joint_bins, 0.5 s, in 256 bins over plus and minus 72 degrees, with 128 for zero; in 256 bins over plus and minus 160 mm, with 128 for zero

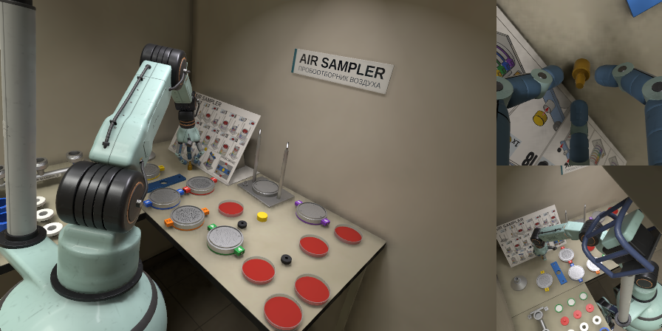R joints -32 44 71 -12 52 -70, 526 323 48, 10 -2 -100, -30 95 -4, 33, tips 0 -25 146, 21 12 146, -21 12 146. Torso joints 202. Base. Camera -297 -462 586, 77 47 -43, 56 -82 10

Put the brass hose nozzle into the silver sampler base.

128 132 127 128 124 128 60 128 128 128 128 128 128 128 128 128 128 128 128 128
